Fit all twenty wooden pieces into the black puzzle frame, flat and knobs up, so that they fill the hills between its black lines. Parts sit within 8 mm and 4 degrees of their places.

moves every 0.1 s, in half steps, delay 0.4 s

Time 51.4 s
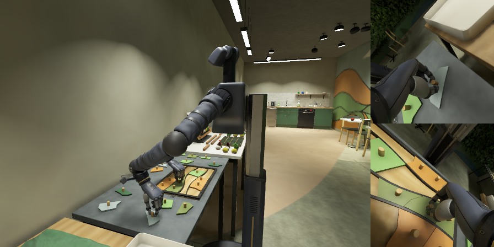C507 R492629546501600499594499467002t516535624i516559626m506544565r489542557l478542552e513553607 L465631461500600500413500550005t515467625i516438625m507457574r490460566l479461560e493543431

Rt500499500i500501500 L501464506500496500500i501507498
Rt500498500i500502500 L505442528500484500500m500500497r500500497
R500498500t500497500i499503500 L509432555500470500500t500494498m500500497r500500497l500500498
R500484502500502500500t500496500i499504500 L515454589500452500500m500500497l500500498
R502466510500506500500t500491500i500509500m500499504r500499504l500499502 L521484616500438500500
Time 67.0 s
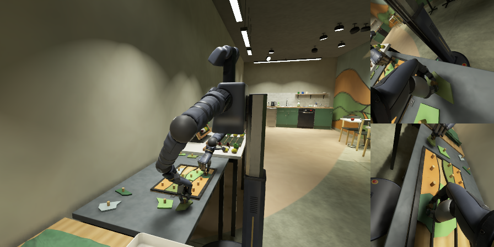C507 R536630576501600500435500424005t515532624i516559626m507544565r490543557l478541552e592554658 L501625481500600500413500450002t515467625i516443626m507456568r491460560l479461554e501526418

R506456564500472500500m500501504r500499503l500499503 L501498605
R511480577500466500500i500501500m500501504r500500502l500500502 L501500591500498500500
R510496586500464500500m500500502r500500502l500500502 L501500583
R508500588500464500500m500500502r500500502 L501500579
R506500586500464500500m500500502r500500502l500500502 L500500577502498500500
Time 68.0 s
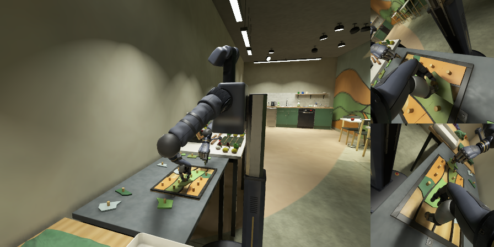C507 R539619606500600501473501404018t515524624i515570625m507544573r490541564l478539558e590525672 L502618527500600500415500447003t515467625i516443626m507455565r490459558l478459552e486547441

R512500622500446500500 L502498611503498504500e482522600
R512500620500446498500 L502498611505498505500e486514602
R512502620502446498500 L502498611505498507500
R512502620502446500500 L504500611506498509500t502491497r500499499
R513502615502448500500 L505500603506498509500
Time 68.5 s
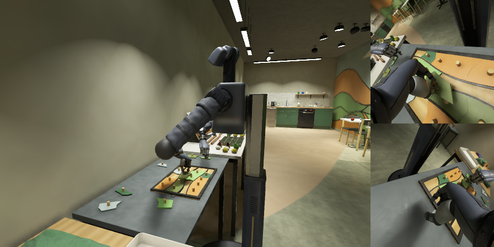C507 R542619636499600500519500402018t515524624i515570625m507544574r490540566l479539559e592520673 L502618556499600499416499446003t515467625i516443626m507455565r490459558l478459552e480557465

R512502608502452498500 L503502591505498507500
R508508588502460498500 L503516566505498507500
R507518566504470499500 L501532542505500507500
R505524540504480499500e475514498 L501536520505500505500
R503526518e479512497 L501528506503500504500
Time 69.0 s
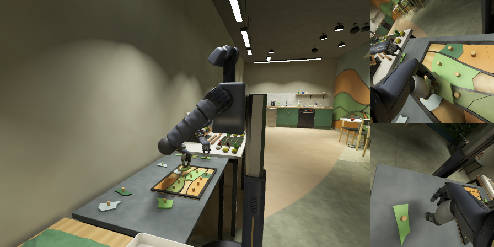C507 R545619668499600499562500422018t515524624i515570625m507544574r490540566l479539559e587522674 L502618585493600503417495445003t516467624i516443626m507455565r490458557l478459552e479560493

R499518506502496500500e486508498 L502516500
hold
hold
hold
R500510498t500505500i500496500 L498502498502496500500
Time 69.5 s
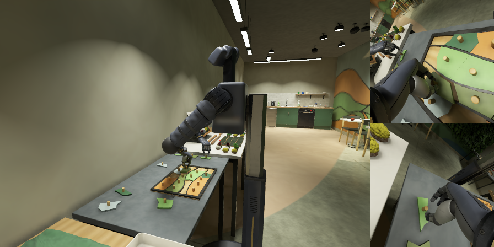C507 R546624681500600499576500435018t515524624i515570625m507544574r490540566l479539559e580525673 L502625594488599506417493444003t516467624i516443626m507455565r490458557l478459552e483562503

R500520498 L497504496504492499500
R498526500i500496500 L501508496504494499500
R498524500t500504500i500496500 L506510497500498498500
R500518500t500504500i500496500 L500516498492500487500
R500512500t500504500i500496500 L492516501488500478500
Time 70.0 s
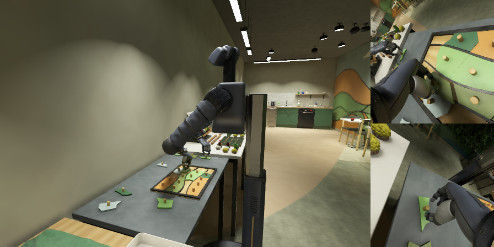C507 R546626681500600500577500436016t515526624i515569625m507544574r490540566l479539559e579526673 L502626593488599506418494443003t516467624i516443626m507455565r490458557l478459552e484563502

R500506500t500504500i500495500 L492510501491500481500
Rt500504500i500495500 L496502501
Rt500504500i500495500
Rt500502500i500499500
R500496498t501504499i501496499 Lt501493498i500507498
